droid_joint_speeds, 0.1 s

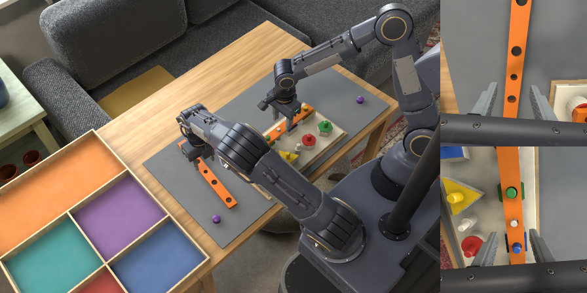R joints -20 40 12 96 -30 59 -41, 445 -19 106, 1 0 -100, 100 0 1, 48. L joints 7 36 4 88 -26 58 5, 517 267 81, 0 -1 -100, -11 -99 1, 50. Torso joints 430. Base. Camera -159 672 1233, 48 -34 -81, -65 -75 -7

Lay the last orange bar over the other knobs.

[0.15, -0.28, -0.09, 0.30, 0.02, -0.12, 0.09, 0.55, 0.00, 0.00, 0.00, 0.00, 0.00, 0.00, 0.00, 0.55, 0.000, 0.000, 0.000, 0.00]
